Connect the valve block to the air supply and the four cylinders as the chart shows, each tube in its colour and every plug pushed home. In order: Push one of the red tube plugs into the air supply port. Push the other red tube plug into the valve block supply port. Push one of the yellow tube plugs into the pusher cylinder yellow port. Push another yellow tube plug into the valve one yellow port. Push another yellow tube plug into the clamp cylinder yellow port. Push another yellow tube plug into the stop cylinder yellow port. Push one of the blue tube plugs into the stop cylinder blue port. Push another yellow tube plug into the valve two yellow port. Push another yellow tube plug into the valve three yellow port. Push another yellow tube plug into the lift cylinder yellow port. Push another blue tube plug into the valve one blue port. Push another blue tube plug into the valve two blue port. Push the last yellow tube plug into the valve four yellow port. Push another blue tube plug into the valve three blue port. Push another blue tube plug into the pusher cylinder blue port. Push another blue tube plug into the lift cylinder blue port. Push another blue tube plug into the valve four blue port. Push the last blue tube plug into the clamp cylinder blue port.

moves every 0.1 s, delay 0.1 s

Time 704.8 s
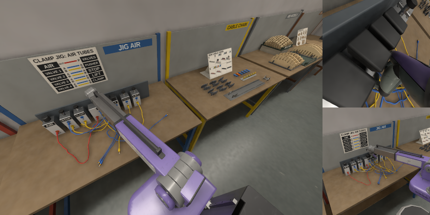C547 R384688412467592478579540546000t516537603i519559605m507532570r492529564l483531557e398629390

hold
hold
hold
hold
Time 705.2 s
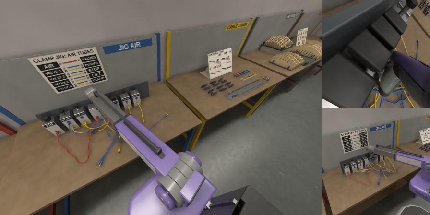C547 R384688412467592478579540546000t516537603i519559605m507532570r492529564l483531557e398629390

hold
R499498504
R499498505501500501500
R498499505503501502500
